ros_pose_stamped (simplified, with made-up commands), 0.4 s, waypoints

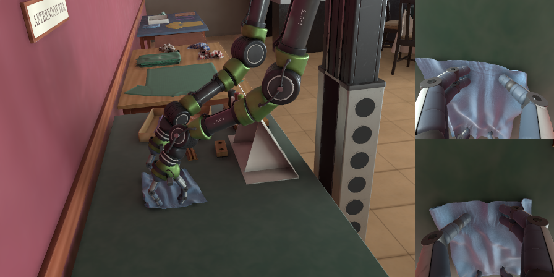R 526 -98 17, -1 0 -100, -100 -7 1, 50, tips 0 -34 145, 12 33 147, -12 33 147. L 511 93 17, -1 -1 -100, 100 7 -1, 51, tips 0 34 146, 12 -34 147, -12 -33 146. Base. Camera 454 1189 743, -7 -90 -42, -99 11 -7
right_pose: {position: {x: 0.5258, y: -0.0978, z: 0.0173}, orientation: {x: 0.732, y: -0.681, z: -0.003, w: 0.004}}
right_gripper: {position: 0.0499}
right_thumb: {thumb_x: 0.0000, thumb_y: -0.0339, thumb_z: 0.1454}
right_index: {index_x: 0.0115, index_y: 0.0333, index_z: 0.1469}
right_middle: {middle_x: -0.0115, middle_y: 0.0331, middle_z: 0.1468}
left_pose: {position: {x: 0.5114, y: 0.0926, z: 0.0175}, orientation: {x: -0.681, y: -0.733, z: 0.004, w: 0.001}}
left_gripper: {position: 0.0508}
left_thumb: {thumb_x: 0.0000, thumb_y: 0.0344, thumb_z: 0.1457}
left_index: {index_x: 0.0115, index_y: -0.0339, index_z: 0.1467}
left_middle: {middle_x: -0.0115, middle_y: -0.0331, middle_z: 0.1463}
base: {forward: 0.0000, left: 0.0000, turn_left: 0.000}

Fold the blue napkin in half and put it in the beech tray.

right_pose: {position: {x: 0.5255, y: -0.0980, z: 0.0154}, orientation: {x: 0.732, y: -0.681, z: -0.003, w: 0.004}}
right_gripper: {position: 0.0451}
right_thumb: {thumb_x: 0.0000, thumb_y: -0.0301, thumb_z: 0.1454}
right_index: {index_x: 0.0115, index_y: 0.0291, index_z: 0.1468}
right_middle: {middle_x: -0.0115, middle_y: 0.0281, middle_z: 0.1468}
left_pose: {position: {x: 0.5108, y: 0.0926, z: 0.0153}, orientation: {x: -0.681, y: -0.733, z: 0.005, w: 0.001}}
left_gripper: {position: 0.0457}
left_thumb: {thumb_x: 0.0000, thumb_y: 0.0306, thumb_z: 0.1457}
left_index: {index_x: 0.0115, index_y: -0.0299, index_z: 0.1467}
left_middle: {middle_x: -0.0115, middle_y: -0.0291, middle_z: 0.1463}
base: {forward: 0.0000, left: 0.0001, turn_left: 0.000}
